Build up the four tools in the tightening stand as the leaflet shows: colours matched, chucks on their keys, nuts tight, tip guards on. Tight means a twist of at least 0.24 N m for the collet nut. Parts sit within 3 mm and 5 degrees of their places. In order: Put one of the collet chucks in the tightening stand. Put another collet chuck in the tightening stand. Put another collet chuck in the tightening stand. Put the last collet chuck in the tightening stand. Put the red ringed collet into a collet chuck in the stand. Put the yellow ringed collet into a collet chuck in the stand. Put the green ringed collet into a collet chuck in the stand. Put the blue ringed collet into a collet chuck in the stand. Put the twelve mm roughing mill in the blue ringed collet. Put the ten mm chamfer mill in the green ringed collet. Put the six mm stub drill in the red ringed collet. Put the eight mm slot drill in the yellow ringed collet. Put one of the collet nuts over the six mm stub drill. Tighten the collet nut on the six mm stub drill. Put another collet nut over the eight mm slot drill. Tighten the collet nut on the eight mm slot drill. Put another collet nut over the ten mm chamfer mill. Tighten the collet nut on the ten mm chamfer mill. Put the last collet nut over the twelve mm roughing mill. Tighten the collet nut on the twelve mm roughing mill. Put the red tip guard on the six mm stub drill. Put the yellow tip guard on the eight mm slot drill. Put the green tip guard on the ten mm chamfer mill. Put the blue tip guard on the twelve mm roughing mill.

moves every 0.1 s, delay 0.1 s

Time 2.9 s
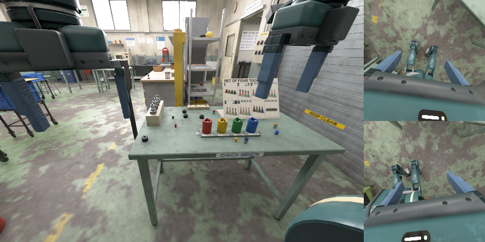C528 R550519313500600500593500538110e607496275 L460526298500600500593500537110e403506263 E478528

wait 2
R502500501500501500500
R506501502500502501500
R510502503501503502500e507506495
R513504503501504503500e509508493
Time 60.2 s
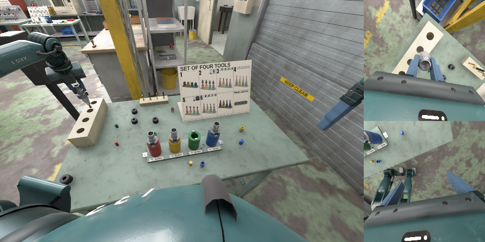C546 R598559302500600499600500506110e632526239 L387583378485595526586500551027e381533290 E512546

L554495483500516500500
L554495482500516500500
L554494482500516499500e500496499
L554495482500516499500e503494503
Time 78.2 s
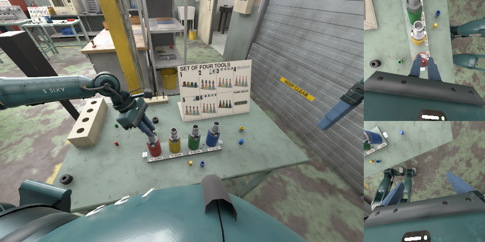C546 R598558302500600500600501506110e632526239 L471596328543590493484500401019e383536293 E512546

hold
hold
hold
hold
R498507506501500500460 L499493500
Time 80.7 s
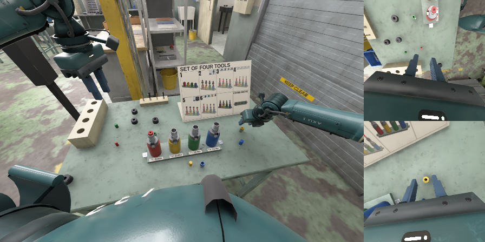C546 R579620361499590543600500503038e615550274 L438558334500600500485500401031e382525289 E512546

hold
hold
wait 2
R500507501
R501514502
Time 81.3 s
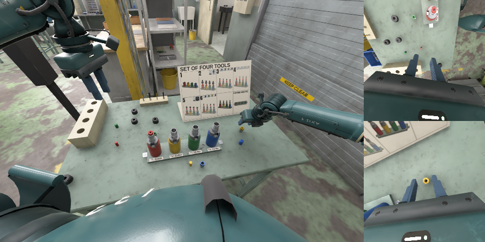C546 R579620362499590543600500503038e614550275 L439559334500600500485500401031e382525289 E512546

R501516501
R501514500
R500511499
R499508500
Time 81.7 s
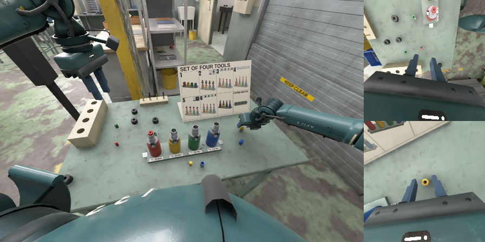C546 R579628362499590543600500503038e613553275 L439559334500600500485500401031e382525289 E512546

hold
hold
R500500500
R500500500500500501472
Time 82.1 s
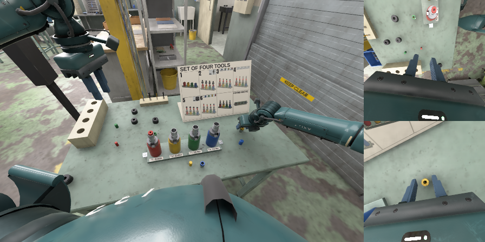C546 R579628362499590543600500503038e613554275 L439559334500600500485500401031e382525289 E512546

hold
hold
hold
hold
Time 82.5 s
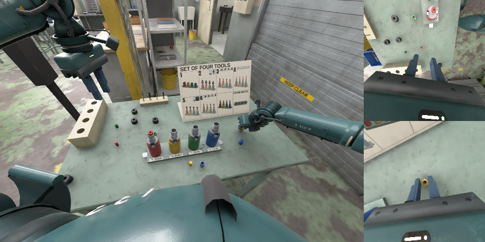C546 R579628362498590543600501503018e613554275 L439559334500600500485500401031e382525289 E512546

hold
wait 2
R499492500500499500500
R496482501500498500500
R484473502500496500500
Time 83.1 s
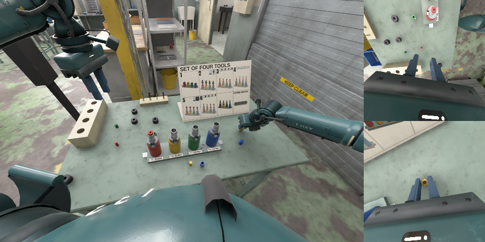C546 R577624362497590543600501505018e614552275 L438559334500600500485500401031e382525289 E512546

R471470501500493500500
R458472501500491499500
R450474502500490500500
R447476503500489500500e481488519
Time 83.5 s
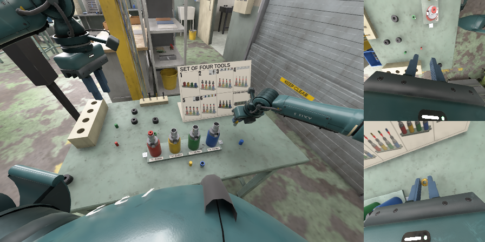C546 R562613363493590543599500517018e610547280 L439559334500600500485500401031e382525289 E512546

R447478502500489500500e479488519
R447478498500490500500
R448476495500490501500
R450477490500489500500
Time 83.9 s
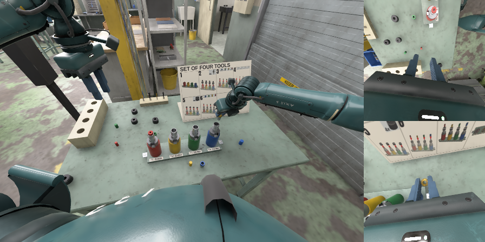C546 R539603362486590541595500532018e601543288 L439558334500600500485500401031e382525289 E512546

R450477486500489500500
R450477480500490500500
R452477476500490500500
R454477472500489500500
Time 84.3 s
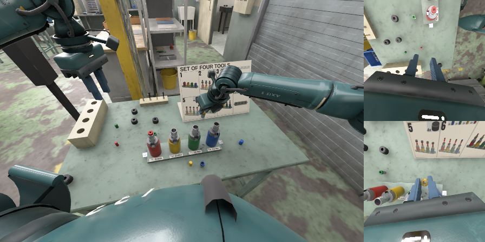C546 R518593354480590538589500546018e592538293 L439559334500600500485500401031e382525289 E512546

R456478469500490501500
R459479468500490501500
R461481469500490500500
R465485472500491500500
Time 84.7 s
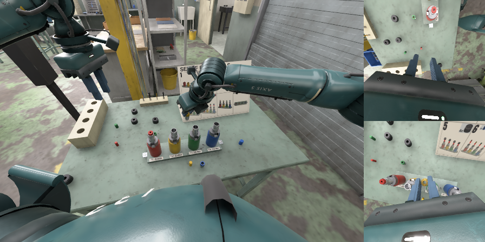C546 R498584339474590535580500560018e585533296 L439559334500600500485500401031e382525289 E512546

R471491476500493500500
R480501484500495500500
R488510491500496500500
R495512496
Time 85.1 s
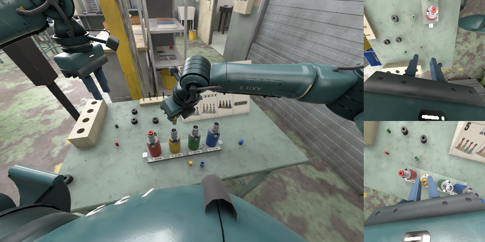C546 R491584333472590533576500565018e580532297 L439559334500600500485500401031e382525289 E512546

R498508499500498501500
R500504500500499500500
hold
hold
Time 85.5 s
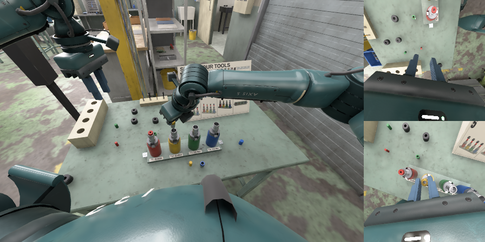C546 R490586333471590532575500567018e580534297 L439559334500600500485500401031e382525289 E512546

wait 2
R500501500
R501503501499500500500
R502505501
R501505501
R500505500
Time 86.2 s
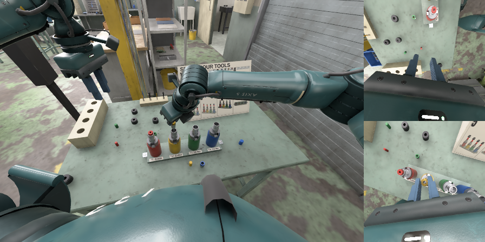C546 R491588333471590532575501567018e580535297 L439559334500600500485500401031e382525289 E512546

R500505500
R500506499
R500506500
R500505500
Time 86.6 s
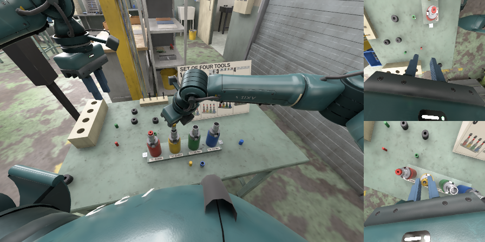C546 R491590333471590532575501567018e580536298 L439559334500600500485500401031e382525289 E512546

R500505500
R500506500
R500506500
R500506500
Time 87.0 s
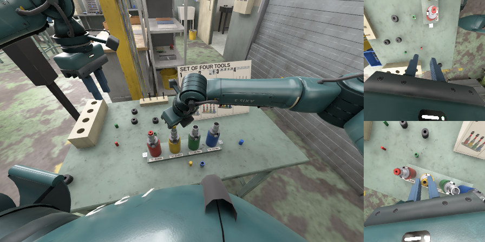C546 R491593333471590532575500567018e580537298 L439559334500600500485500401031e382525289 E512546

R500505500
R500505500
R500505500
R500506500
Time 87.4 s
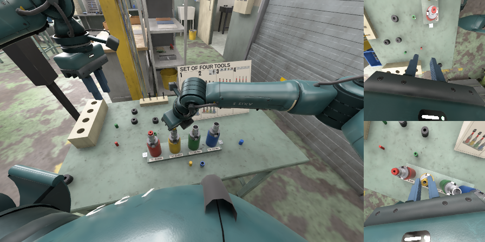C546 R491596333471590532575501567018e580539298 L439559334500600500485500401031e382525289 E512546

R500506500
R500506500
R500504500
R500502500
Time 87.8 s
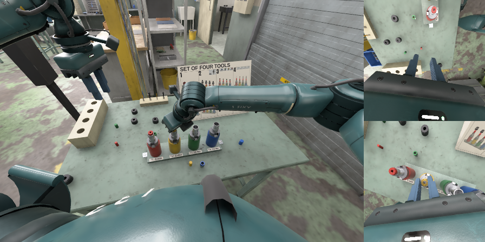C546 R491597333471590532575501567018e579540298 L439559334500600500485500401031e382525289 E512546

hold
hold
R500500500500500500500
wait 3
R500500500500500500515
R500500500500500500513
hold
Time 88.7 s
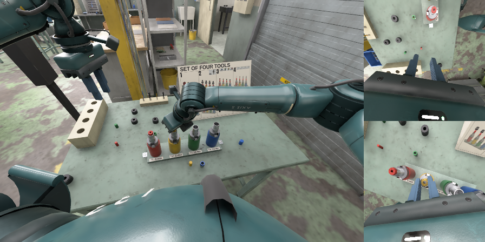C546 R491597333471590532575500567031e579540298 L439559334500600500485500401031e382525289 E512546

hold
hold
hold
R501493499499501500500 L503507502500503500507
R504485498499502499500 L508515504500507500500
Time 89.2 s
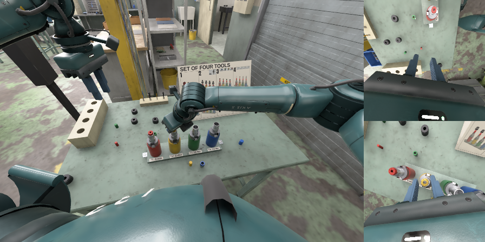C546 R491596333471590532575501566031e580539298 L439559335500600500483500401035e382525289 E512546

R514478496498505498500 L512525507500511500500
R525475493497509497500 L515533509500513500500
R538477490495512497500 L518542510500516500500
R547481488495514497500 L519547510501518500500
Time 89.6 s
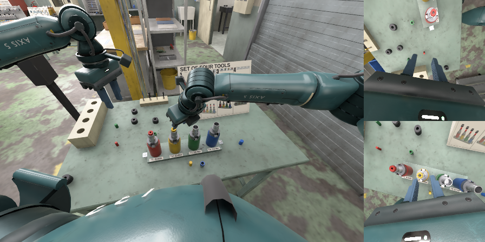C546 R501587330478593531582501557031e586532295 L445573338500600499465499407038e385528294 E512546

R553484488495515497500 L520548511501519500500
R554485487494514497500 L520546512501519499500e514509517
R554485486493514497500 L520546512500519499500e516509518
R553485485494514497500 L520546512500519500500
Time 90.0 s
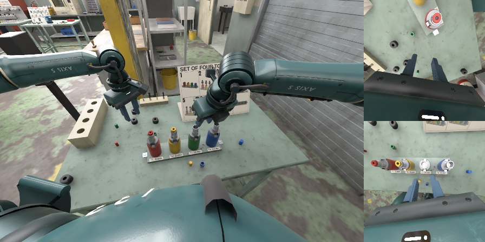C546 R526579324489596526593501536031e602528286 L455596344500600499437500422038e391532302 E512546

R552485484494515497500 L519546512501519500500
R551485483493515498500 L517543512501518500500
R552485484493514499500 L515537511501515500500
R554485486494514499500 L513531509501512500500
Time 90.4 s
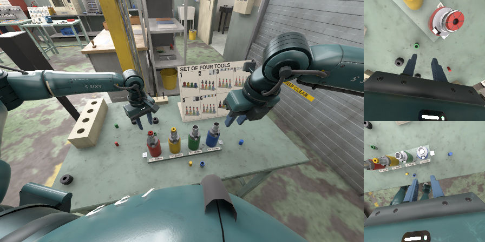C546 R546573318495598520598501518031e615526273 L461612348500600500421499438038e399539309 E512546

R554485486494514499500e525496464 L511524507500509499500
R553484485493514499500e522496464 L508518505500507499500
R551484485493515499500e519498466 L505511503500505500500
R550485485493515500500 L503507502501503500500
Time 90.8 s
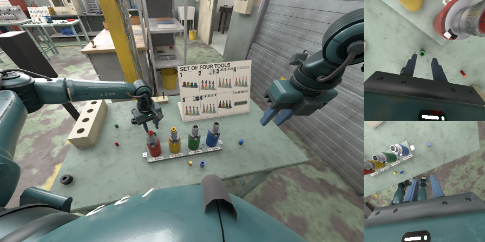C546 R568566312500599512600501496031e625524258 L465620350500600499415500448038e404543312 E512546

R550486485494514500500
R548486485494513500500 L500501500500500500500
R541488487495511500500
R533490490496509500500
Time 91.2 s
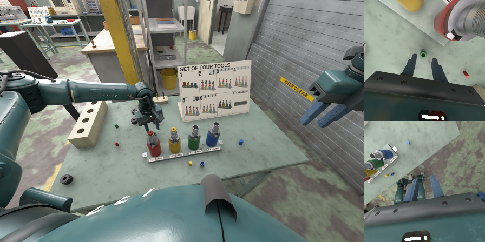C546 R588561306500600504597501478031e631526245 L465621350500600500414500449038e404543312 E512546

R526493493497507500500
R520494495498505501500
R513496497498504500500
R507498498
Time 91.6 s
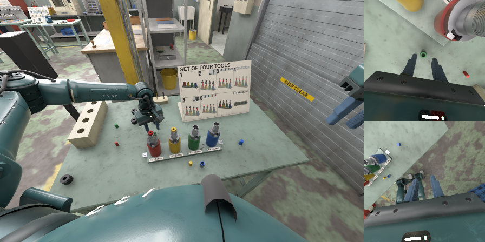C546 R597558303500600500595500469031e632527241 L465621350500600500414500449038e404543312 E512546

R503500499
hold
hold
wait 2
L501507501
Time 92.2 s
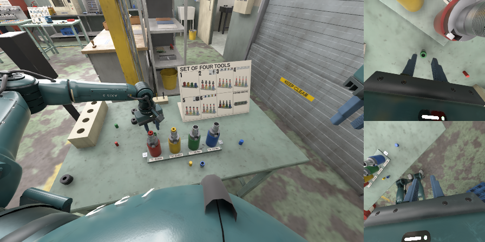C546 R598558303500600499595500469031e632527241 L465621350500600500414500449038e404543312 E512546

L502513502
L502516501
L501515501
L501512500e504502502
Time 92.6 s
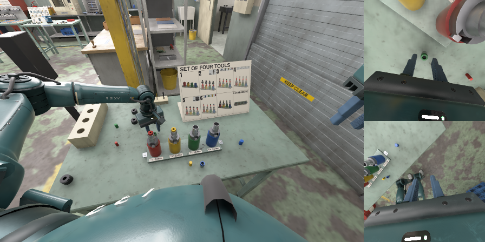C546 R598558303500600499595500469031e632527241 L466626351500600500414500449038e406546313 E512546

L501508500
hold
hold
hold
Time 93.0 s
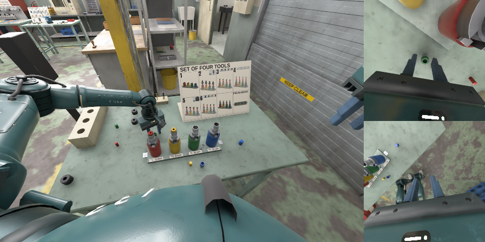C546 R598559303500600500595500469031e632527241 L466630351500600500414500449038e407547314 E512546

L500500500500500500472
hold
hold
hold
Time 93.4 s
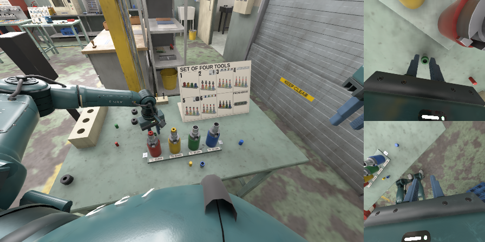C546 R598558303500600499595500469031e632527241 L466630351500600500414500449020e407547314 E512546

hold
hold
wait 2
L500492500
L500483500
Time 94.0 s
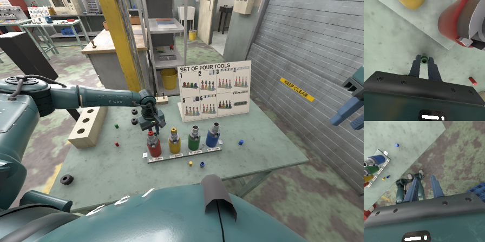C546 R598558303500600499595500469031e632527241 L466627351500600500414500449019e407546313 E512546

L500472501
L500466501
L500465501
L500470500
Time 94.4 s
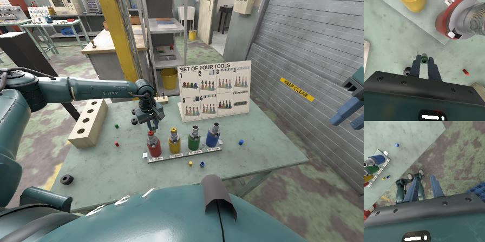C546 R598558303500600499595500469031e632527241 L466615351500600500414500449019e404541312 E512546

L500476500
L500482499
L500488499
L500493500
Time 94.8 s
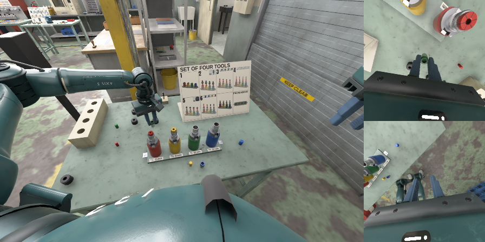C546 R598558303500600499595500469031e632527241 L466607351500600500414500449019e403538312 E512546

L500496500
hold
hold
hold
B501500496
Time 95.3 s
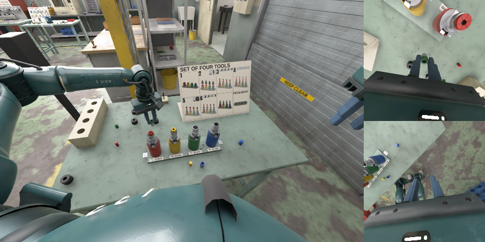C546 R598558303500600499595500469031e632527241 L466606351500600500414500449019e403537312 E512546

B502501484
B504503468
L500500500 B506504452
B508505441
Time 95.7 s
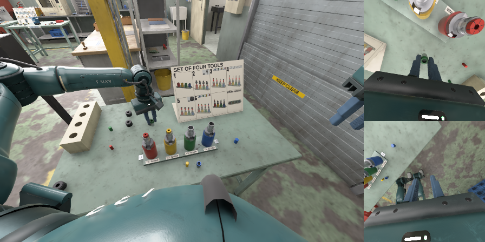C546 R598558303500600500595500469031e632527241 L466606351500600500414500449019e403537312 E512546

B509505433
B510505431
B509505433
B508505441
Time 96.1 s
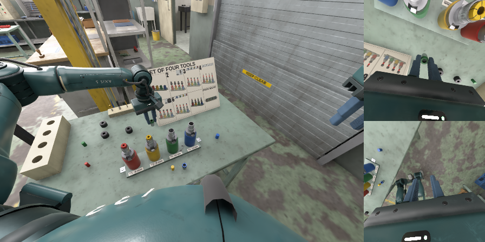C546 R598559303500600500595500469031e632527243 L466606351500600500414500449019e401537309 E512546

B507504452
B505502466
B502501483
hold
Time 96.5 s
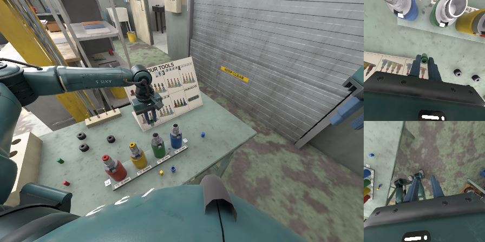C546 R598559303500600500595500469031e632527240 L466606351500600500414500449019e403537311 E512546

hold
hold
hold
hold
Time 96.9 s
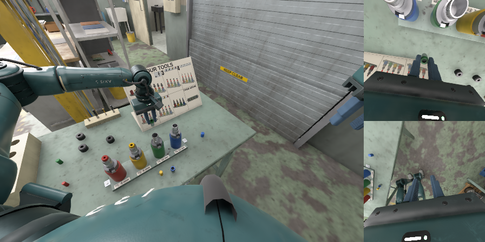C546 R598559303500600499595500469031e632527241 L466606351500600500414500449019e403537312 E512546

hold
L502494495
L504488488500499500500
L506479480
L507472473500499500500
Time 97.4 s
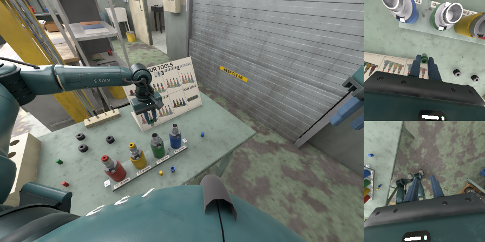C546 R598558303500600499595500469031e632527241 L467603347500600500415500448019e401535311 E512546

L509466468500498500500
L511465465
L510470468499499500500
L508477473499499500500
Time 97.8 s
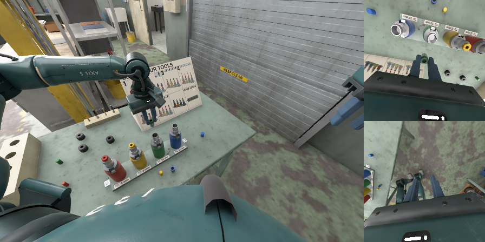C546 R598558303500600499595500469031e632527241 L471589334500600501416501446019e399530309 E512546

L507491480
L506503486500499500500
L503508493
L501507497
